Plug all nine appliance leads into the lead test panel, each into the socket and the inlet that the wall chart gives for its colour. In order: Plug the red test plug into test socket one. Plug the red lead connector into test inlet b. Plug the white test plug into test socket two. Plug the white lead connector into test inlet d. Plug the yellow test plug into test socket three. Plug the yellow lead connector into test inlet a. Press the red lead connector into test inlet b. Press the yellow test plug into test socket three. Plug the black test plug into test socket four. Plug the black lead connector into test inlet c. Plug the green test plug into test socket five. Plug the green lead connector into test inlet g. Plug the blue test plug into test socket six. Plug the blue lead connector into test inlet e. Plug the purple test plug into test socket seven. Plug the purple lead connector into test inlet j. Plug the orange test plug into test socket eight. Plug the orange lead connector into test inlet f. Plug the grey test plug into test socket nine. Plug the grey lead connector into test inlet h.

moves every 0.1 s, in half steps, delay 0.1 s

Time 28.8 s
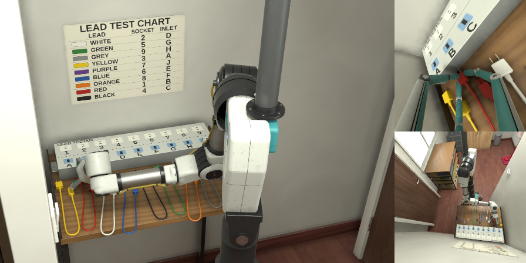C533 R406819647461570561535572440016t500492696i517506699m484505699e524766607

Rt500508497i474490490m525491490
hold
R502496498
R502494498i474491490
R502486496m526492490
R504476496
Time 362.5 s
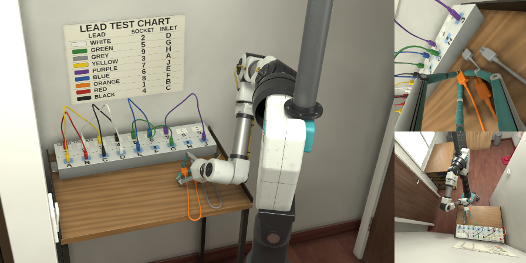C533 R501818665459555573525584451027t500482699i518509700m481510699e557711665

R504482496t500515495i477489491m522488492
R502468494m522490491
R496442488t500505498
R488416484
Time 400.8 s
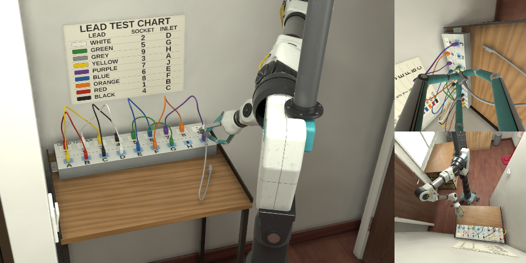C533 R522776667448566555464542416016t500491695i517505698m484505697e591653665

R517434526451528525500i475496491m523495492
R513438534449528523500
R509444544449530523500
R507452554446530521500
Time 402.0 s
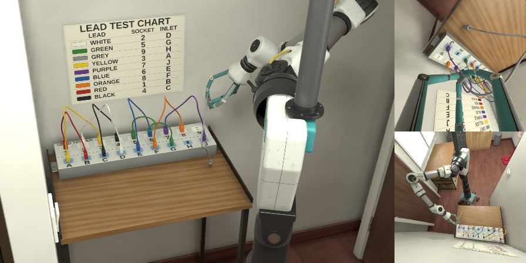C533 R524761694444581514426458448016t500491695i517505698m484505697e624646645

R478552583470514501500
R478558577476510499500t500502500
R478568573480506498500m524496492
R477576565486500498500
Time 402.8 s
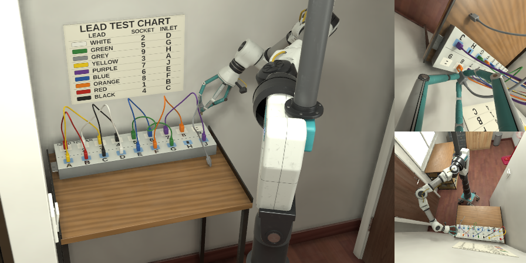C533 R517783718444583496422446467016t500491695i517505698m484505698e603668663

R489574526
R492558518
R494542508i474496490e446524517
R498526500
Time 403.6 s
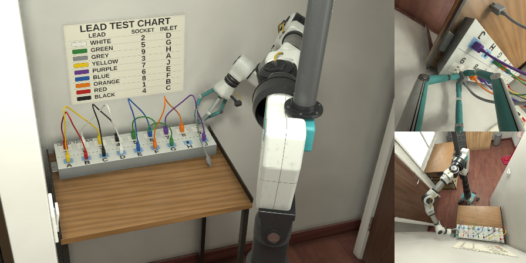C533 R514801724445583496422447467016t500491695i517505698m484505698e590678668

hold
R500500496502500502500t500501500
R498502496502498504500
R498504496502498506500i474495490m525497491
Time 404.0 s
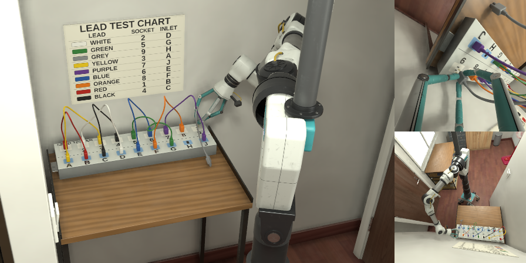C533 R514801724445583497422447466016t500491695i517505698m484505698e590678668

R498502496e474506509
hold
Ri474496490
hold
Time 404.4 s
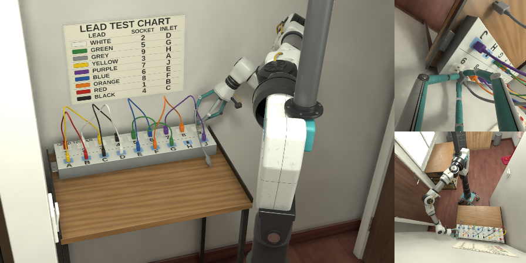C533 R514802725442582497424445465016t500491695i517505698m484505698e589678669

hold
hold
hold
hold
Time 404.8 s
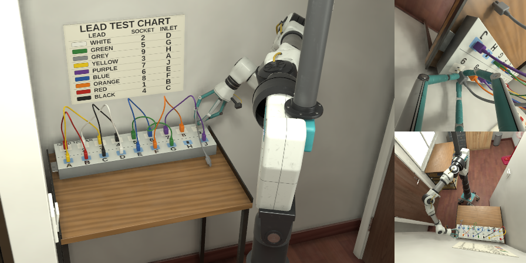C533 R514802724442582497424445465016t500491695i517505698m484505698e588678669

R502498494
R502502492
hold
R500502492e474506509
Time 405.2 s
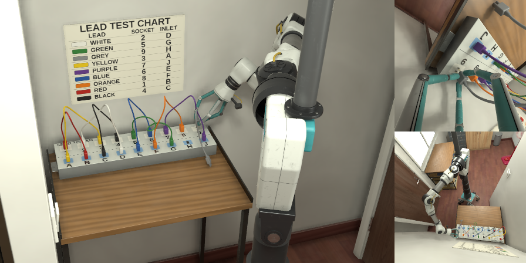C533 R514803724442582497424445465016t500491695i517505698m484505698e588678669

R500502494e472504509
R500502496e470504509
R500504496e470508509
R500504496
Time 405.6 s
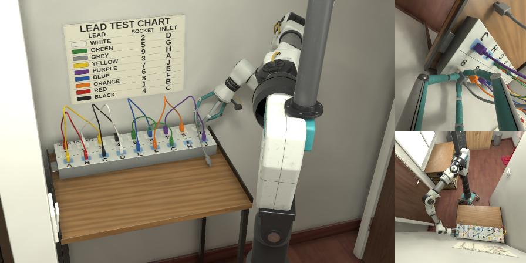C533 R514804724442582497424445465016t500491695i517505698m484505698e587677669

R498504496
R500504496
hold
Rt500500501
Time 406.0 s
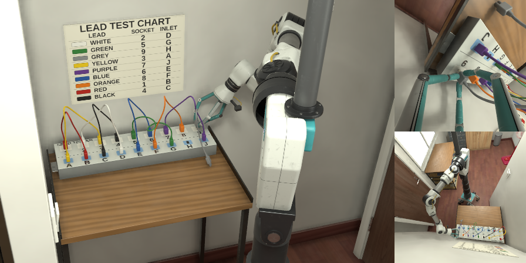C533 R514805724442582497424445465016t500491695i516505698m484506698e585678669

R500500496m525495491
hold
R500500496
Rt500501499
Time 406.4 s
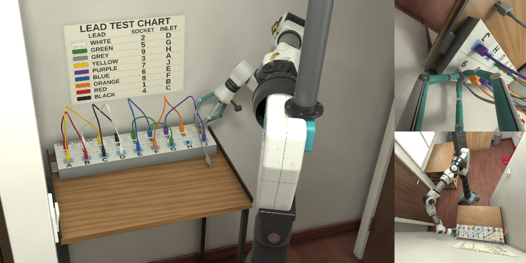C533 R514805724442582497424445465016t500491696i516505697m484506698e585678669

R500502496t500507497i466492486m533491487
R500504496t500508496i465491484m534490485
R500506494500498494500i464491484m535489485
R498506496502498488500t500506498e474502507
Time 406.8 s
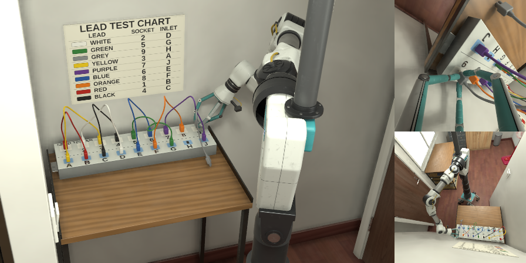C533 R514805724442582497424445465014t500493694i516505697m484506697e585678670

R498508496504500486500m536489484
R498510496
R500514496502500494500m536490484
R500518496i466491485m535490485
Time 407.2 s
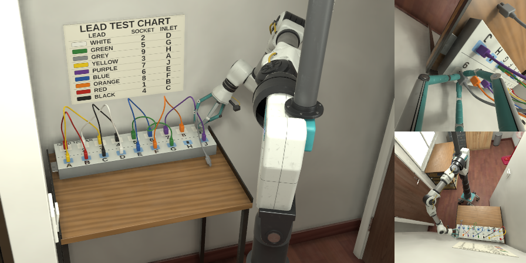C533 R514806724447585498421450464014t500493694i516506697m484505697e583677670

R498522496m535491485
R498524496t500504499m536490485
R498526494
R498526494t500509496i471485488m531486487
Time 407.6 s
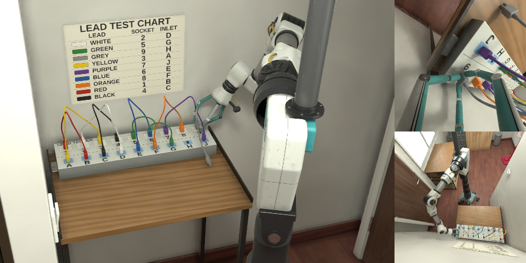C533 R514808724447585498421450464014t500494694i515507696m484506697e582678670

R498524494
hold
R496514494
R496502494
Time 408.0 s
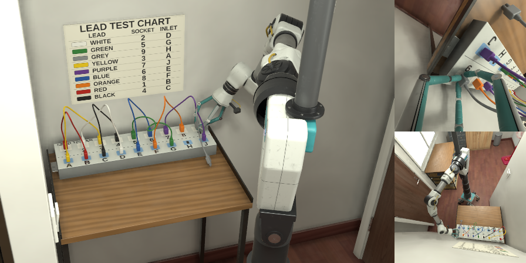C533 R515809724447585498421450464012t500497692i515508696m483504697e580679670

R496496492
R496492492
R496490490
Rt500508497i471487488
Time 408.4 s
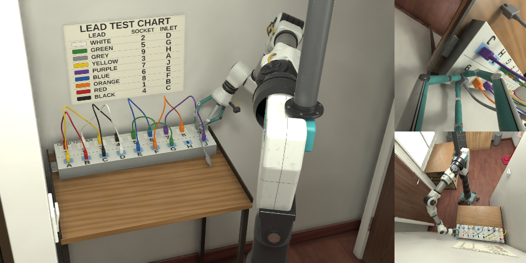C533 R514809724448585498421451464012t500495693i515506696m483502697e581678670

R498496492m531491487
R498500494t500510496
hold
hold
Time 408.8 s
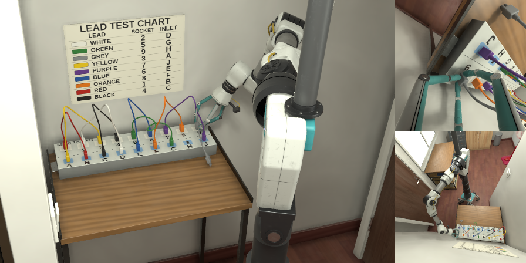C533 R514808724448585498421451464012t500495693i515506696m483502697e582678670

hold
Rt500507497i478491492m523493491
Rt500502499i493497498m508498498
Rt500499500i501500500m499500500
Rt500499500i501501500m499501500
R498500494t500498500i501501500m499501500
Rt500498500i502501500m499501500
Rt500497500i502501500m499502499
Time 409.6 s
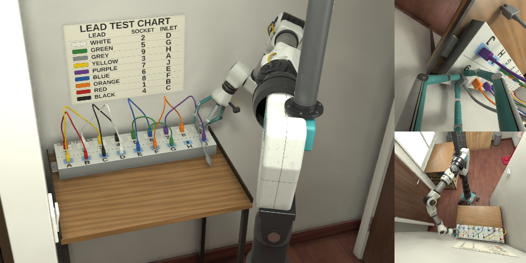C533 R514809724448585498421451464018t500492693i517507697m480503698e582678670

Rt500497501i502501500
hold
Ri499500500
Ri499499500
R502494496t500497501
R504488498
R506480498
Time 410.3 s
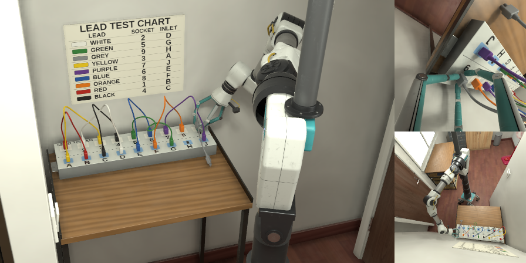C533 R514809724448585498421451464021t500491693i518507697m479505697e582678670

R510470498t500499501m500500501
R516456498t500501500
R528440497500502500500t500497502i501502501m500502501
R552420495502508502500e550446485
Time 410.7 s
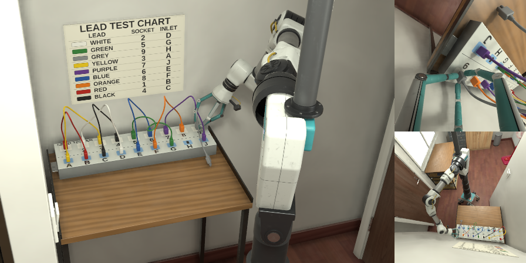C533 R515805724448585498421451464022t500489694i518507697m478505698e585675669

R576404484502518504500t500492503i502503502m500504501e579426470
R593404458502536506500t500492503i503503502m500505501e615414447
R594414426500552508500t500493503
R585438390496560508500t500496502i502502501m499503501
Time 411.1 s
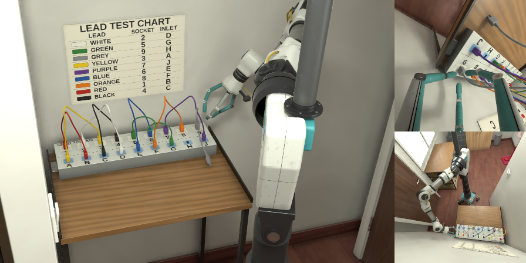C533 R526791723447585504418450471031t500480698i520510699m479509699e599663665

R571460368490562504500t500497501i501501500
R555478359482564502500
R543488359478566499500
R529498373472568495500
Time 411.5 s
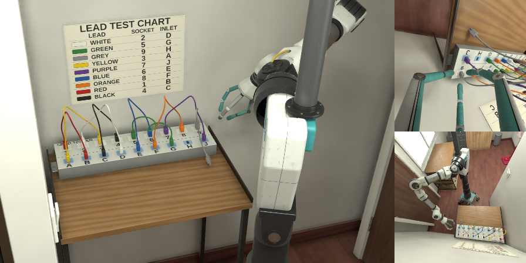C533 R539783705449584520415447502037t500476700i522512699m478512700e623654649

R516504392470568491500
R496512412466568487500e478484517
R480518426464566481500e443480547
R468526433461564477500e416484570
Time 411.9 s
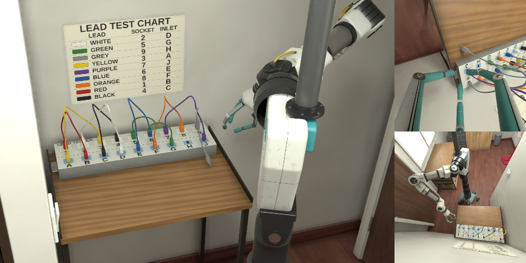C533 R544784686461589524422454543037t500475700i522512699m478512700e631654641

R460532435461564475500e408500576
R454538435463566475500e408522576
R451542437469566477500e412542572
R445546447483566478500e410564570
